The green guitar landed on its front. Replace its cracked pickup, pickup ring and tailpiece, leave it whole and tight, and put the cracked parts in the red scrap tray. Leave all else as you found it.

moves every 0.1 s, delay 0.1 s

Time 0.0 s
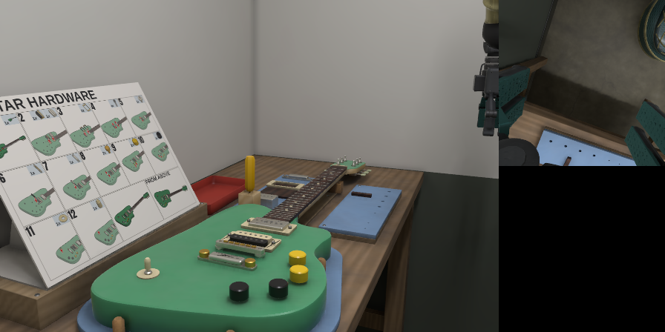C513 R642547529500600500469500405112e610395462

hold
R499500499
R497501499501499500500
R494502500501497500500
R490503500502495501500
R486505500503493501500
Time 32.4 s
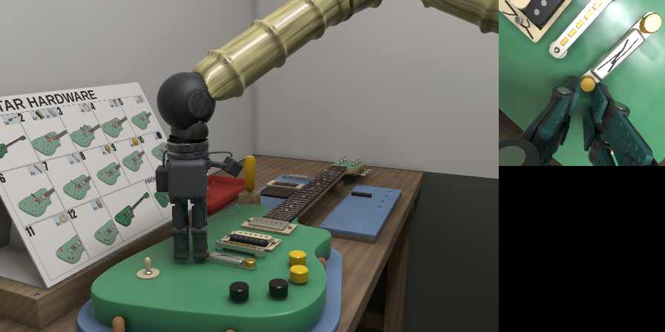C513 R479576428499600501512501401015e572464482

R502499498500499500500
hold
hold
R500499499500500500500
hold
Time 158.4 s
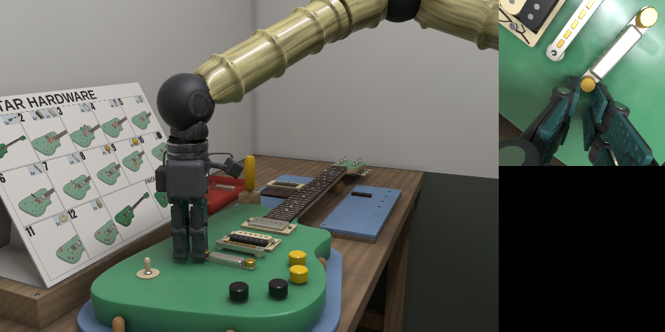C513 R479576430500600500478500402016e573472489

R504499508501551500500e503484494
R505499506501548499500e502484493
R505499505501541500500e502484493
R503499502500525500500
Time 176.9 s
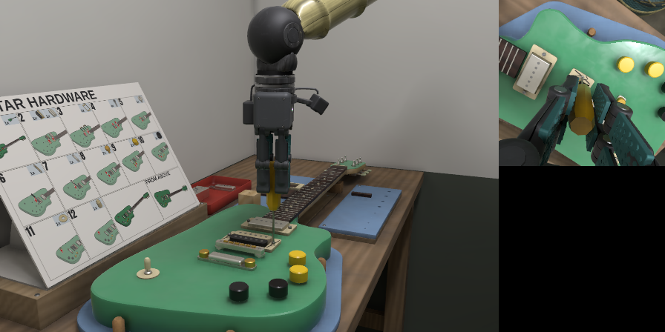C513 R512552441500600501504501400020e606452503

R501501499500446500500e501521514
R500501499500447499500
R500501499500448499500e499517509
R500501500499448499500
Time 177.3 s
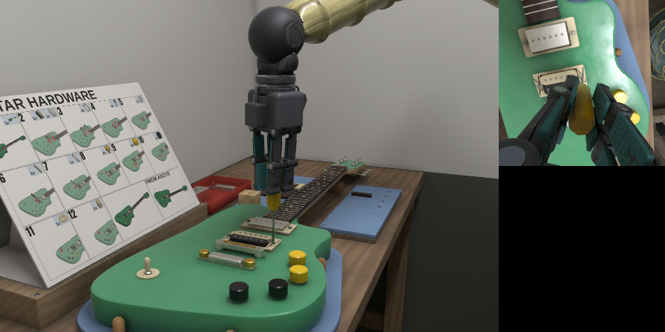C513 R512552441500600501575501433020e606459507

R501500500499448500500e501516509
R502500499500449500500
R502501500500449500500e500515507
R501501500500449499500
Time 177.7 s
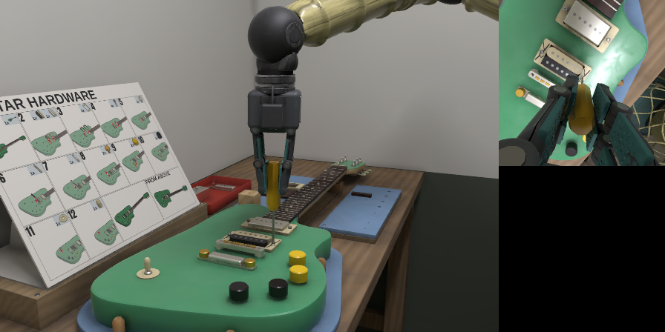C513 R512552441499600500600501505020e606465511

R501501500500449499500e498514505
R500501500500449499500
R501501500500449499500e499513505
R501501500500449499500
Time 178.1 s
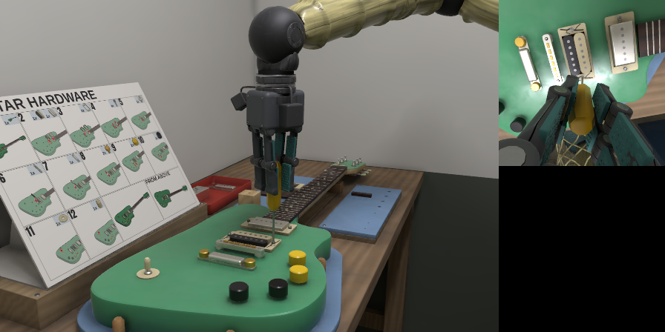C513 R512552441500600500567501574020e606471513

R502501500500449500500e500512504
R501501500500449499500
R501501500501449499500e498511503
R500501500501449499500
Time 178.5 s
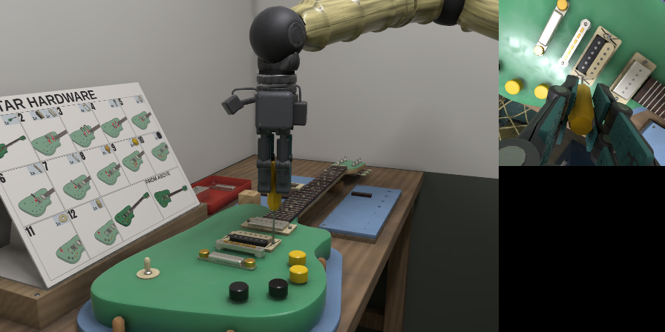C513 R512552441500600499496501600020e606475515

R500499500500457499500e499509503
R501496501
R502493501500503500500
R502492499501527500500
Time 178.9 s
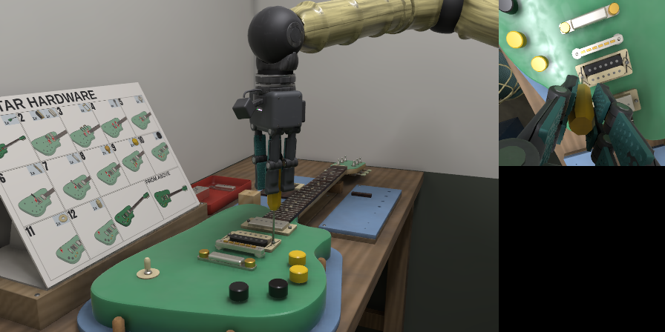C513 R512552441500600499452501588020e606477516

R501494498501544500500e499489496
R499498498500550500500e499491496
R498501500500551500500
R499500500500550500500e500490496
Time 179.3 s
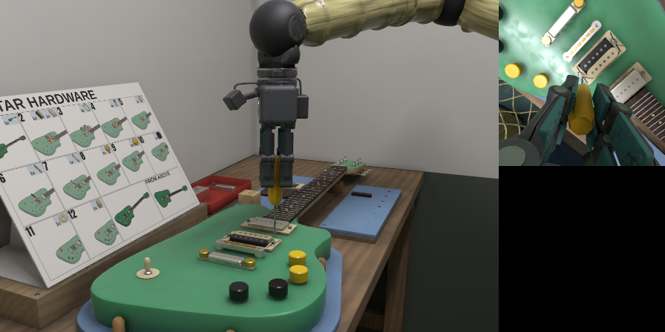C513 R513550441500600500514500599020e606472514

R500499499500550500500
R499499499500550500500e500490496
R499499499500550500500
R499500500500551500500e500489495
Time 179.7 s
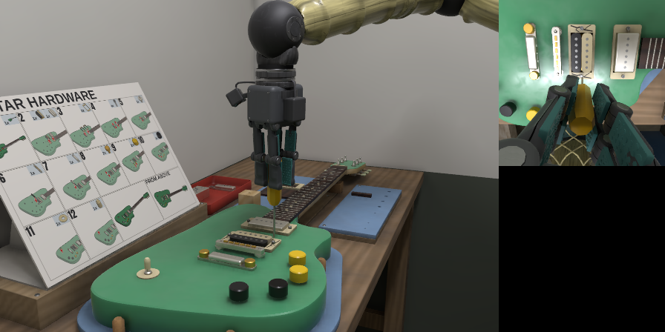C513 R512550441500600500579500562020e606467512

R500499500500552500500
R500499499500553500500e500487494
R500499499501553500500
R500500500500552500500e500486492
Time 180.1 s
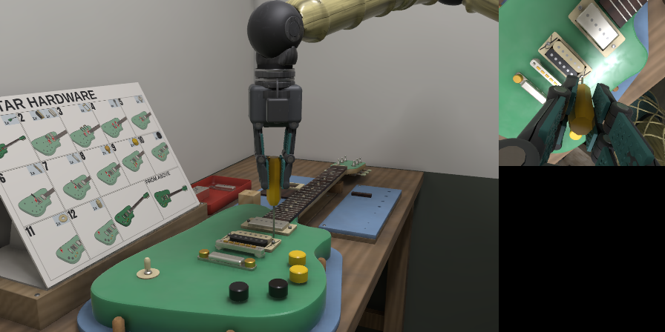C513 R512550441500600500599500487020e606461509

R500499499500552500500e501487493
R500499499500553500500
R500499500500553500500e500483490
R500499500500553500500e500485491
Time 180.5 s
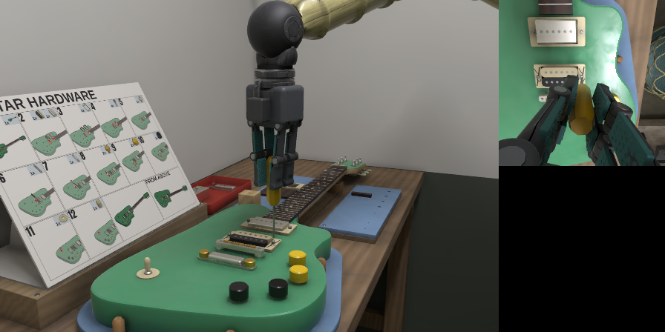C513 R512550441500600500560500420020e607454505

R500499500500553500500
R501499500500553500500e500481487
R501499500500553500500e500482487
R501499499500552500500e499481486
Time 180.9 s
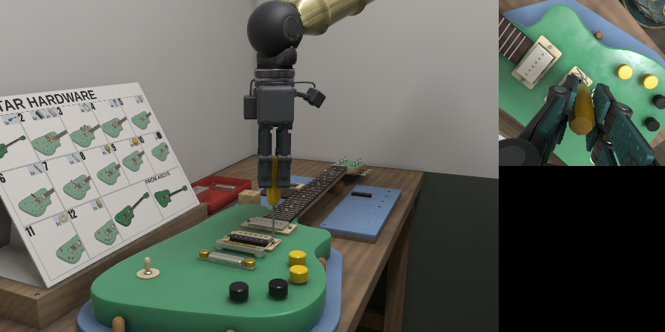C513 R512550441500600500483500401020e607446500

R501500500500553500500
R501500500500555500500e499477480
R501499499500556500500e498478479
R500499499500555500500
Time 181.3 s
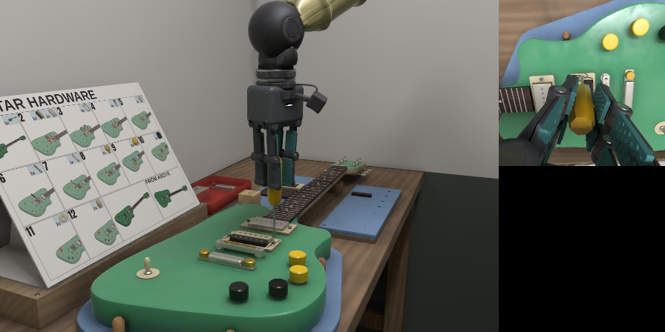C513 R513550441500600500416500445020e607437492

R500499500500555500500e496475473
R500499499500555500500e496476472
R501499499500555500500e495475468
R501499499500555500500e494474464
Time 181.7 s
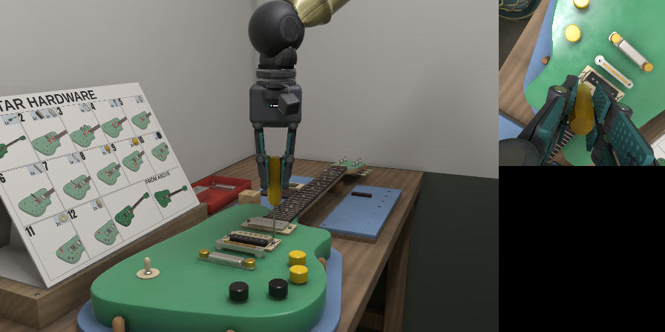C513 R513550441500600500403500526020e605425479

R500499498501556500500e493475462
R499500498501554500500
R499500500500536500500
R500499500500514500500
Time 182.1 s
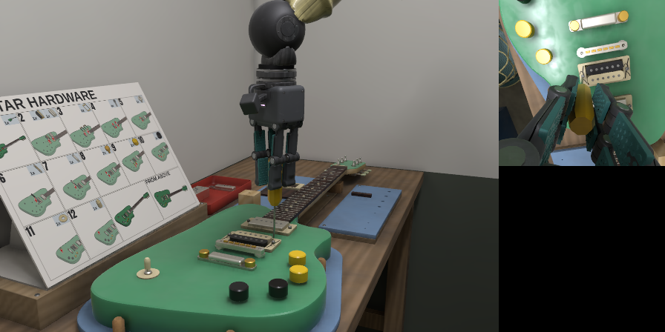C513 R512550441500600500451500587020e603416463

hold
hold
R500502499
R500504499e496500494
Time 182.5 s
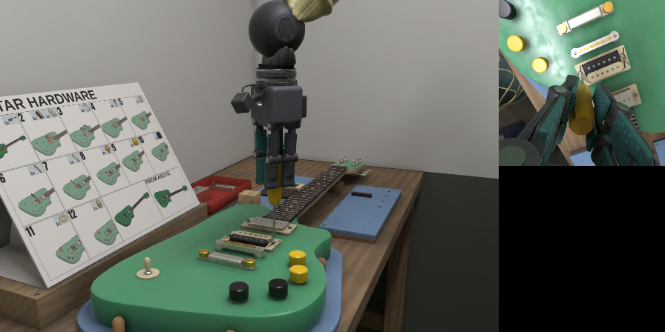C513 R513550441500600500457500590020e602416463

R499505500e494498490
R499504500e495498490
R500503500e497499494
Re499499497
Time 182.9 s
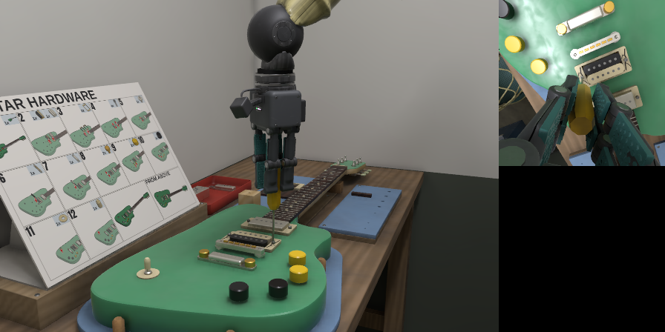C513 R512552441500600500457500590020e601415459

hold
hold
R500500500500476500500
R500500501500451500500e507520538
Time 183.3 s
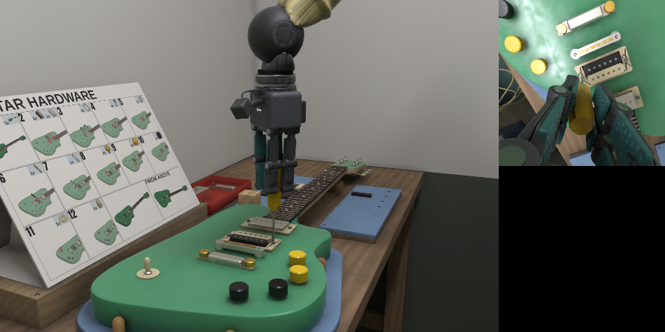C513 R512552441500600501444500583020e601416461

R500500502499443500500e509526548
R499500502498443500500e508529547
R499500500499442500500e507529542
R499500499500442500500e505529536
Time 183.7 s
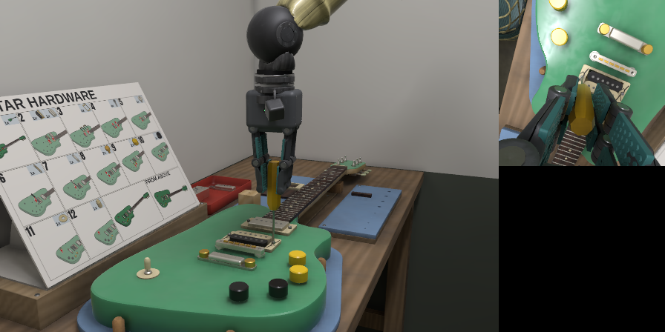C513 R512552441501600500400501510020e604427480

R499500499500443500500
R500500500499444500500e505528531
R500500500498445500500
R500500500498445500500e504527526
